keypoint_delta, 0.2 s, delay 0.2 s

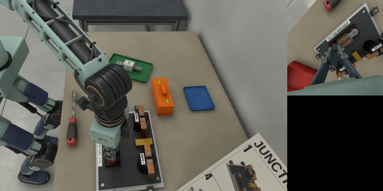R -36 591 274, 0 100 0, 28 0 96, 16. Camera 674, 7 77 63, 100 -9 0

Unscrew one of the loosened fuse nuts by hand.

R500501499486500508510500496
